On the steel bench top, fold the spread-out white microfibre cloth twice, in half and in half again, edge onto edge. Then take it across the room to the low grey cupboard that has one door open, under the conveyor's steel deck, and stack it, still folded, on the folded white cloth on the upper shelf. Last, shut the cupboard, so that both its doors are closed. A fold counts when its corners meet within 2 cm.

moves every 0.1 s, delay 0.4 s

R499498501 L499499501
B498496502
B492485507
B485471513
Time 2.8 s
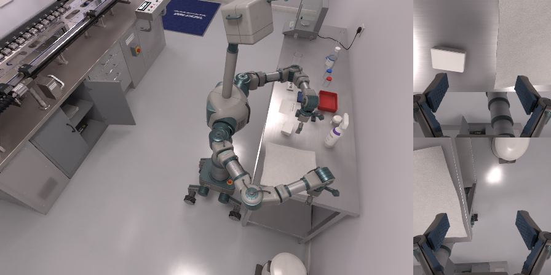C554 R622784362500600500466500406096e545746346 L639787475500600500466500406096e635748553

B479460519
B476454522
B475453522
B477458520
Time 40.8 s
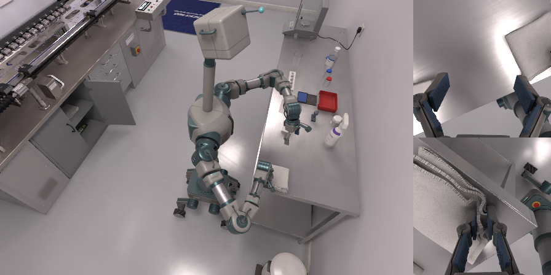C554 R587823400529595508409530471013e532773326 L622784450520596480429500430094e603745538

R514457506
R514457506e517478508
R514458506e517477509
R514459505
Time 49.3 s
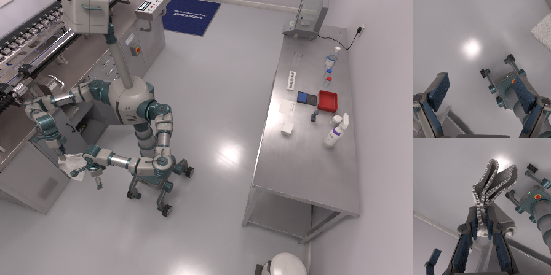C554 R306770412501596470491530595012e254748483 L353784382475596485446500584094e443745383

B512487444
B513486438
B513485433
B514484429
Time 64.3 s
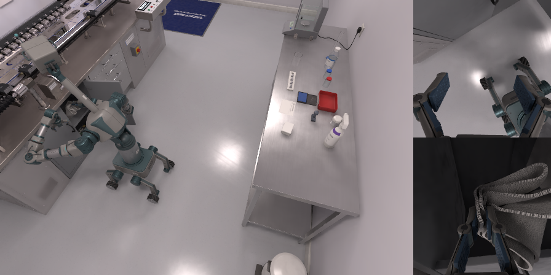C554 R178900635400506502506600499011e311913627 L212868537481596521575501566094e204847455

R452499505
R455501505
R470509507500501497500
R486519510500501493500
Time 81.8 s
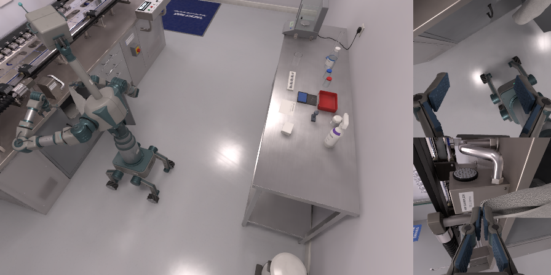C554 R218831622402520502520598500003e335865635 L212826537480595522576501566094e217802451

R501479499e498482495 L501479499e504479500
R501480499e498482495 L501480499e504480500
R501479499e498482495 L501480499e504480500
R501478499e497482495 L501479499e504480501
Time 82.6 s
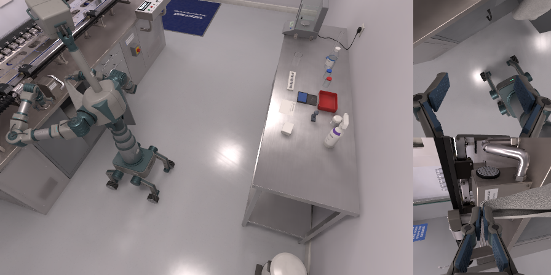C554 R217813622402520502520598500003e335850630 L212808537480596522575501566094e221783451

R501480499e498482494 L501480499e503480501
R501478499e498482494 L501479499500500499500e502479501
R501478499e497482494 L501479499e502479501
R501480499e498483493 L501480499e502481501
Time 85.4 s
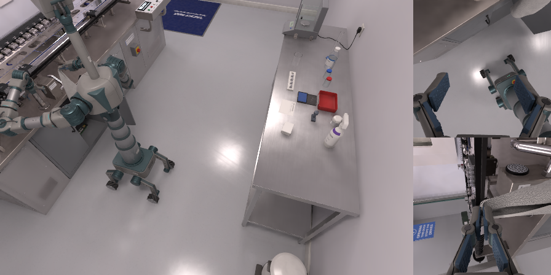C554 R217789622402521501521598500003e334826621 L212784537481596522575500566094e225756450

hold
hold
hold
hold
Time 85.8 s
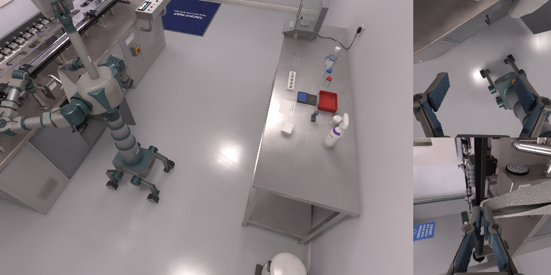C554 R217789622402521501521598500003e334826621 L212784537481596522575500566094e225756450

hold
hold
hold
hold
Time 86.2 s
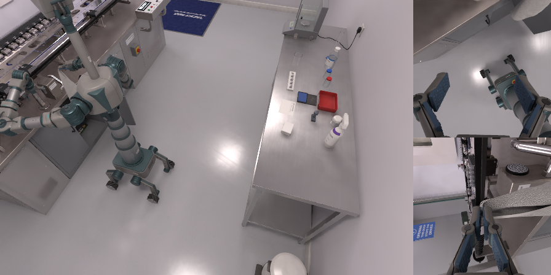C554 R217789622402521501521598500003e334826621 L212784537481596522575500566094e225756450

hold
hold
hold
hold
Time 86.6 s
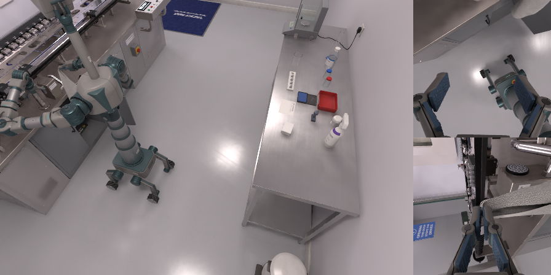C554 R217789622402521501521598500003e334826621 L212784537481596522575500566094e225756450

hold
hold
hold
hold
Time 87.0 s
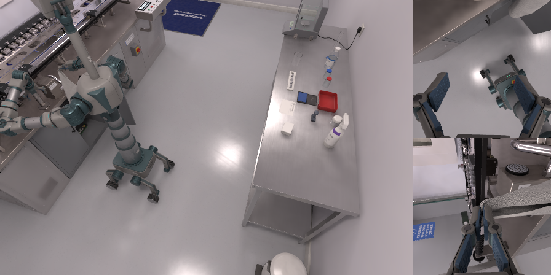C554 R217789622402521501521598500003e334826621 L212784537481596522575500566094e225756450

hold
hold
hold
hold
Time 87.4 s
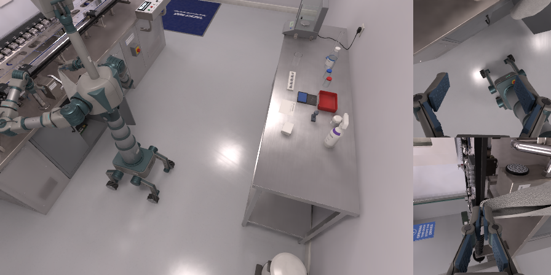C554 R217789622402521501521598500003e334826621 L212784537481596522575500566094e225756450

hold
hold
hold
hold
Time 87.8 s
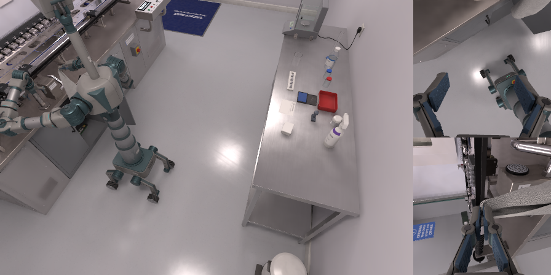C554 R217789622402521501521598500003e334826621 L212784537481596522575500566094e225756450

hold
hold
hold
hold
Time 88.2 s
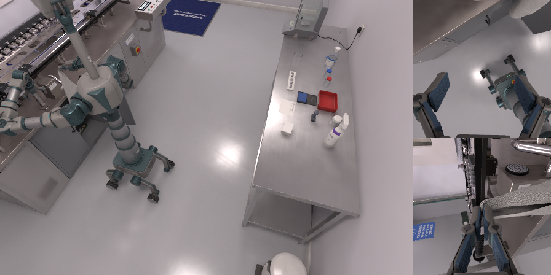C554 R217789622402521501521598500003e334826621 L212784537481596522575500566094e225756450

hold
hold
hold
hold
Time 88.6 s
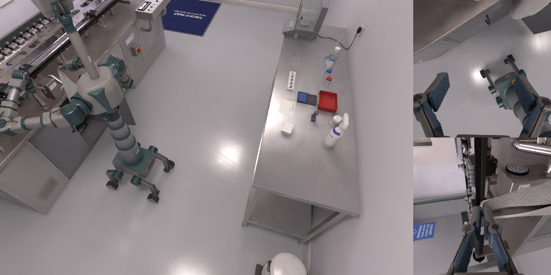C554 R217789622402521501521598500003e334826621 L212784537481596522575500566094e225756450

hold
hold
hold
hold
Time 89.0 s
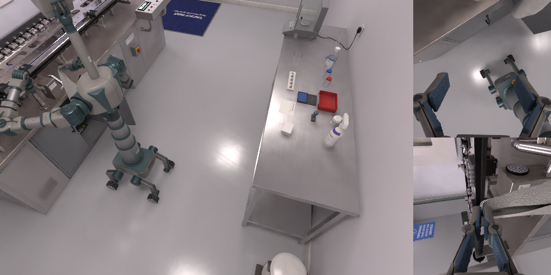C554 R217789622402521501521598500003e334826621 L212784537481596522575500566094e225756450

hold
hold
hold
hold
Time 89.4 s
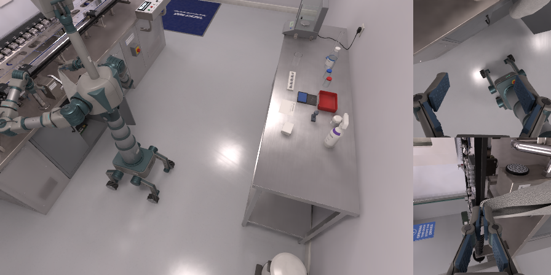C554 R217789622402521501521598500003e334826621 L212784537481596522575500566094e225756450

hold
hold
hold
hold
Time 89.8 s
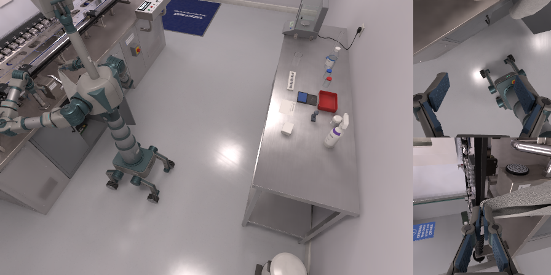C554 R217789622402521501521598500003e334826621 L212784537481596522575500566094e225756450

hold
hold
hold
hold
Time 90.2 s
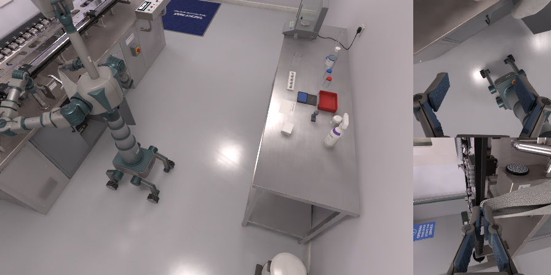C554 R217789622402521501521598500003e334826621 L212784537481596522575500566094e225756450

hold
hold
hold
R502478491500501498500
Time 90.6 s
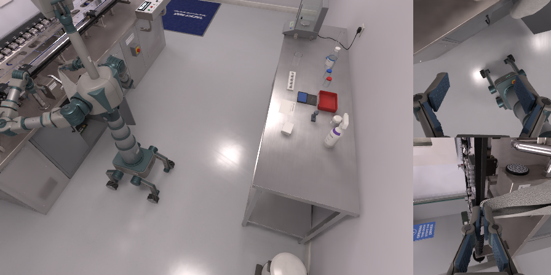C554 R217789622402521501521598500003e334826621 L212784537481596522575500566094e225756450

R503458484500501497500
R503451481499501496500
R503452481500500496500
R503452481500500497500
R503452481500500497500
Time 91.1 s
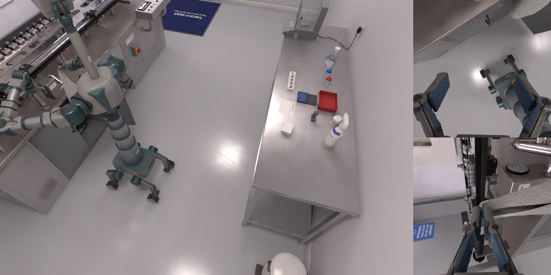C554 R218786621403522502522597500003e332826621 L212784537481596522575500566094e225756450

R503452481500500497500
R504452481500501497500e454461504
R504452481500501496500e455457502
R504452481500500496500e457454498
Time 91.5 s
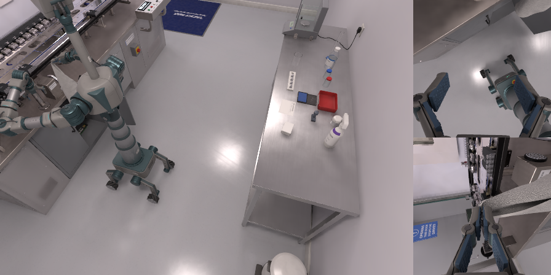C554 R219766613404527503527596499003e313818624 L212784537481596522575500566094e225756450

R504452481500500497500e464449503
R504452481500500497500e474441513
R504452483500500497500e484435518
R505451483499500497500e490434516
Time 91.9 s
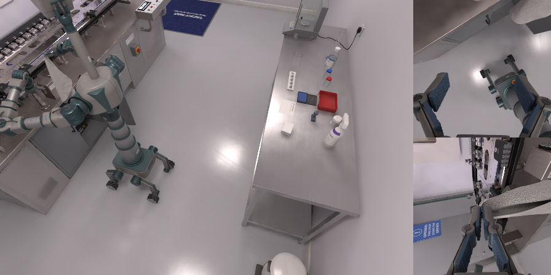C554 R220745605405532504532595498003e292801625 L212784537481596522575500566094e225755450

R505452483499500497500e494434511
R504456483500500497500e499438508
R503472489e501465504
R502489496e501490501
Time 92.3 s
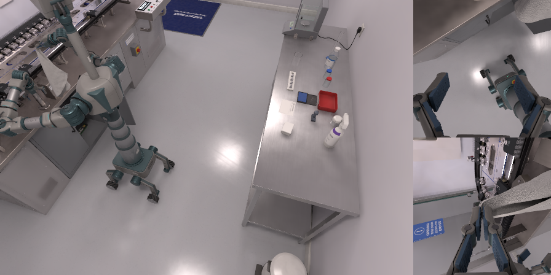C554 R221725597407537505537593498003e280775630 L212784537481596522575500566094e225755450

hold
hold
hold
hold
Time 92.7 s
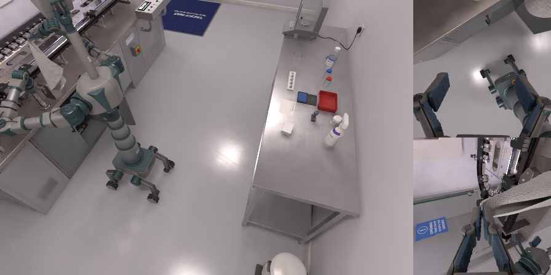C554 R223708590409541506541591498003e278750633 L212784537481596522575500566094e225755450

hold
B498501506
B495503515
B491506525
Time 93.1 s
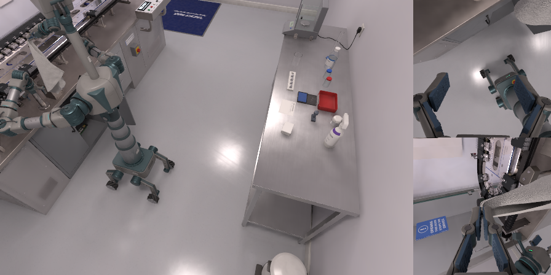C554 R223708590409541505541591498003e278750633 L212784537481596522575500566094e225756450

B487508534
L502498495 B484509543
B481511552
B479512559
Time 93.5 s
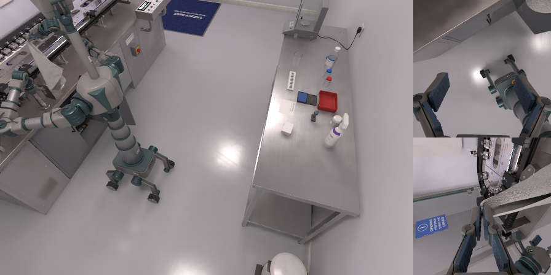C554 R222708588409541503541591498003e277750631 L212784534481596521574500567094e228756447

B476513565
B474513571
B473514575
B472515577
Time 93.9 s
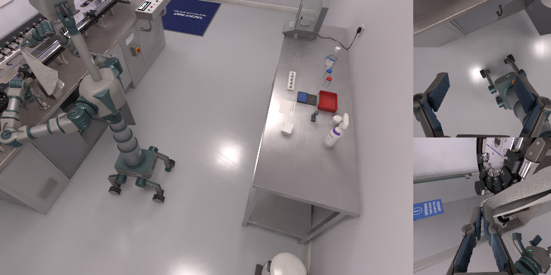C554 R220708567409541491541591504003e268750617 L217784512478596519565500576094e244756427

B471515578
B471515579
B471515578
B472515576
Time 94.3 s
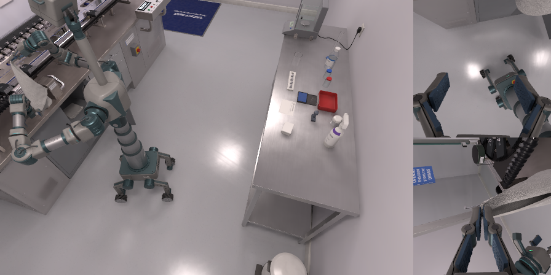C554 R222708532413541472539591513003e258750592 L231784479474596514547500588094e275756402

B474514572
B476513567
B478512561
B480511553
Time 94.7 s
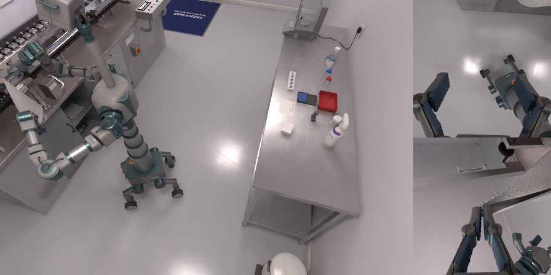C554 R233708495422541452535591522003e254750563 L255784445472596507524500597094e316756382

B483510546
B487508537
B490505528
B493503518
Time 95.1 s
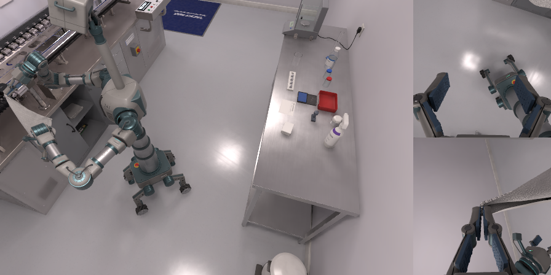C554 R248708469433541439530591528002e256750537 L278784424471596502506500600094e354756373

B497502508
B500501504
B501502508
B501505515
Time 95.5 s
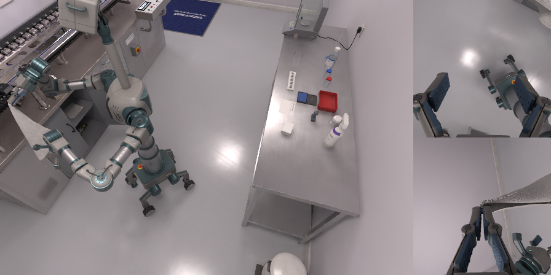C554 R262708452442541430526591532002e260750523 L299784411471596498492500600094e376756371

B502507521
B503509528
B503510535
B503512541
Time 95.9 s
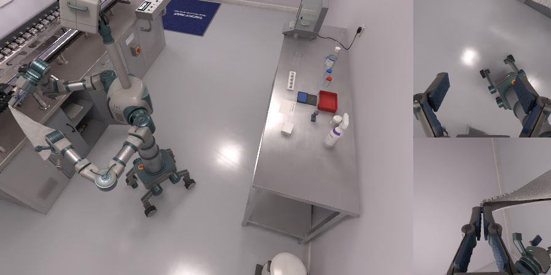C554 R263708449444541428525591532002e260750519 L301784410471596497489500599094e380756371

B503513546
B503515552
B503516558
B504518563
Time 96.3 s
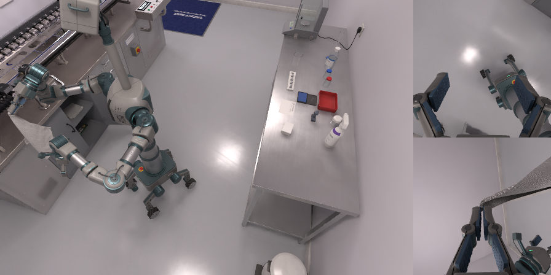C554 R270708436450541424523591534002e261750505 L311784400472596494481500598094e394756367

B504520566
B504521570
B505522574
B505522577
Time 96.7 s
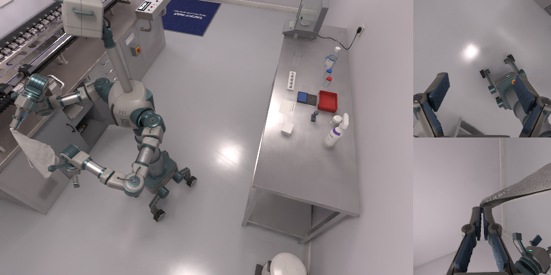C554 R285708413463541417517591537002e265750479 L331784383473596490466500594094e418756365

B504523580
B504524580
B505524582
B505524583
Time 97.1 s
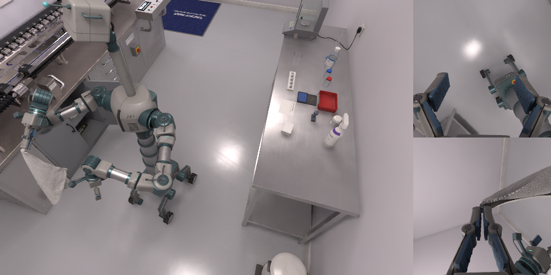C554 R310708385482541411509591540002e276750446 L361784366475596484446500584094e450756367

B505524583
B505524582
B504524582
B504524580
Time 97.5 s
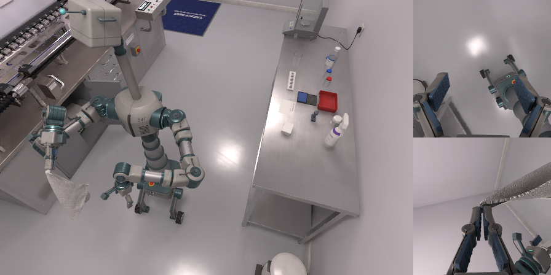C554 R346708361504541409498591541002e298750412 L400784356480596479427500568094e486756378

B505523577
B505522575
B504521572
B504520568
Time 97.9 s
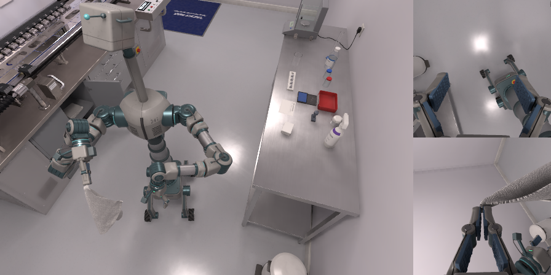C554 R388708346527541413488591539002e329750384 L442784355486596475412500548094e519756399

B504519564
B504517560
B503516555
B503514549
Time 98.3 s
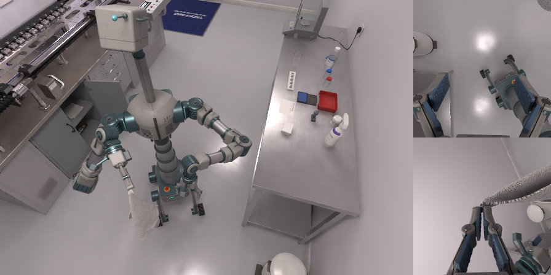C554 R429708343546541422479591536002e362750365 L479784364492596472403500526094e544756424

B503513543
B502511537
B502509531
B502507524
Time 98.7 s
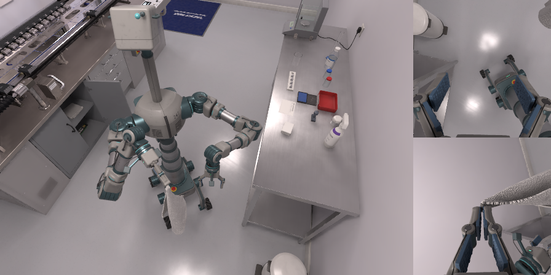C554 R461708347560541432473591531002e391750356 L507784377497596471400500508094e559756448

B501505517
B501503511
B501501506
B504501508
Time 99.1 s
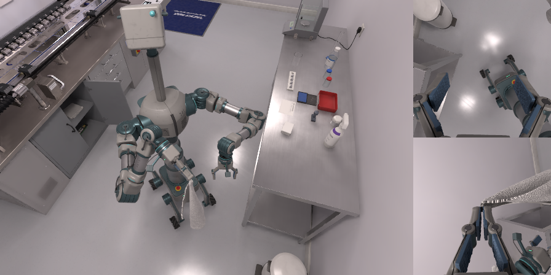C554 R481708353568541439469591527002e410750354 L522784388501596471400500496094e566756464

B511502517
B519504530
B526507543
B533509554
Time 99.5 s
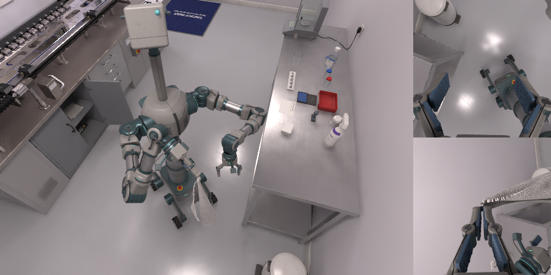C554 R487708355570541442468591526002e416750353 L527784392502596471400500492094e568756469

B538510562
B541511569
B543511573
B544511573
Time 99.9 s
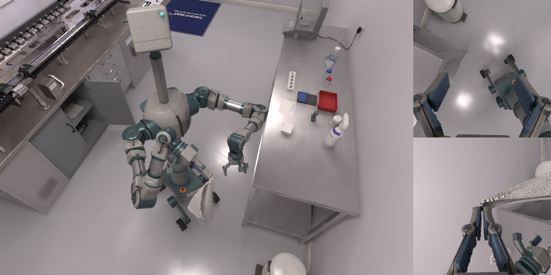C554 R502708354575541449467591524002e433750347 L539783394505596471401500483094e574756476

B543511572
B542511570
B538510564
B533509555
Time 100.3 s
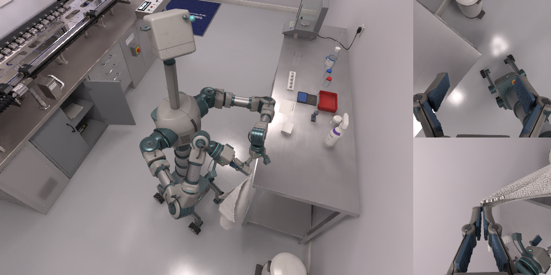C554 R541708359584541465462591516002e475750338 L569784406511596473407500463094e586756494

B526507544
B520505533
B512502521
hold
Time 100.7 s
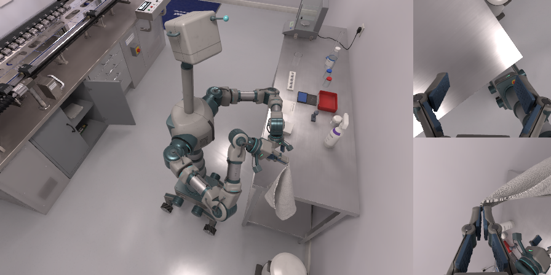C554 R579708372590541484459591508002e518750337 L597784424516596476417500444094e594756513

hold
hold
hold
hold
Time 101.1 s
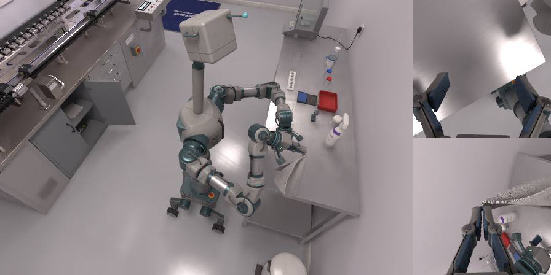C554 R596708382591541493459591503002e540750340 L608784435518596477423499436094e596756523

hold
hold
hold
hold
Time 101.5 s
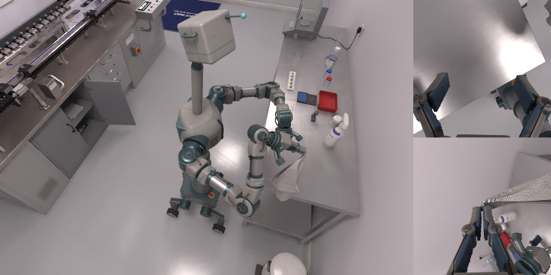C554 R596708382591541493459591503002e540750340 L608783435519596478423500436094e596755523

hold
hold
hold
hold
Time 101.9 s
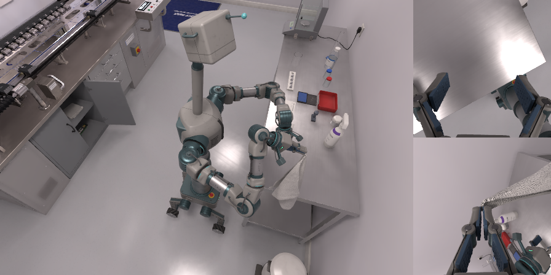C554 R596708382591541493459591503002e540750340 L608784435519596478423500436094e596756523

hold
hold
hold
hold
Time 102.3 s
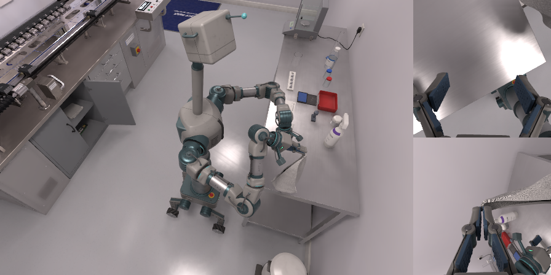C554 R596708382591541493459591503002e540750340 L608784435519596478423500436094e596756523

hold
hold
hold
hold
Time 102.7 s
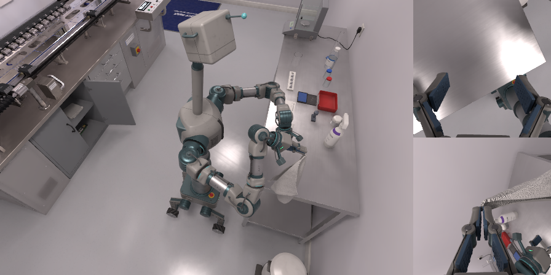C554 R596708382591541493459591503002e540750340 L608784435519596478423500436094e596756523

hold
hold
hold
hold
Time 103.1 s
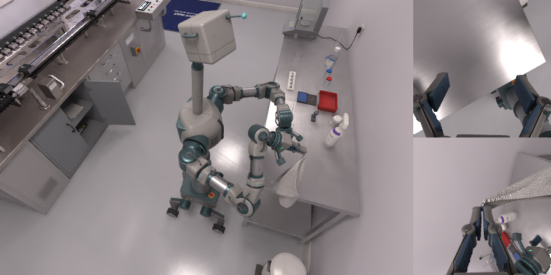C554 R596708382591541493459591503002e540750340 L608784435519596478423500436094e596756523

hold
hold
hold
hold
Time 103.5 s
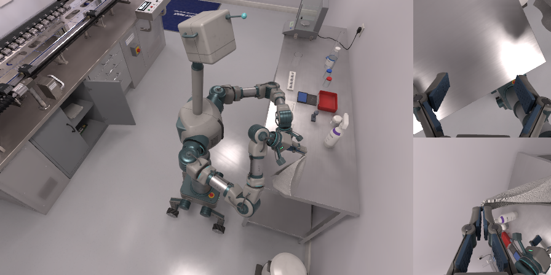C554 R596708382591541493459591503002e540750340 L608784435519596478423500436094e596756523

hold
hold
hold
hold
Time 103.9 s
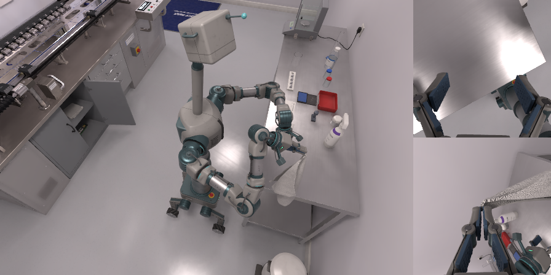C554 R596708382591541493459591503002e540750340 L608784435519596478423500436094e596756523

hold
hold
hold
hold
